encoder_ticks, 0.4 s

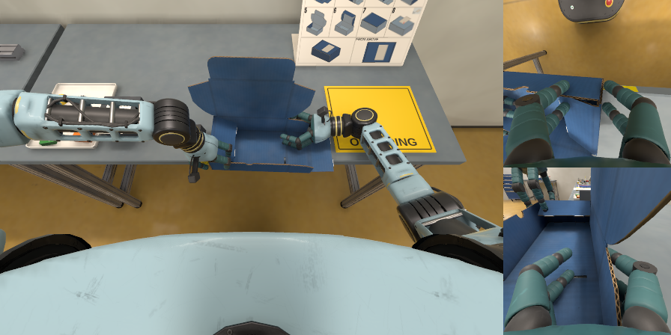R joints 20 26 -24 66 108 -74 -10, 489 -109 850, 8 95 -30, 100 -7 3, 40, tips 19 -28 131, 19 28 131, -19 28 131, -19 -28 131. L joints 83 49 -111 124 65 -58 -12, 373 103 877, 12 -22 -97, 7 98 -21, 47, tips 19 31 131, 19 -32 131, -19 -34 131, -19 31 131. Torso joints 741. Base. Head 0 66. Camera 109 0 1418, 41 0 -91, 0 -100 0
2279,2349,1775,2794,3272,1210,1936,40,19,-28,131,19,28,131,-19,28,131,-19,-28,131,2994,2605,787,3462,2793,1388,1914,47,19,31,131,19,-32,131,-19,-34,131,-19,31,131,741,0,0,2048,2048,2799

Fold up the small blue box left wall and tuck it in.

2275,2345,1774,2787,3266,1218,1920,25,19,-28,131,19,22,129,-19,27,131,-19,-27,132,2981,2503,747,3412,2708,1308,1935,33,19,24,131,19,-24,131,-19,-34,131,-19,30,131,740,0,0,2048,2048,2798
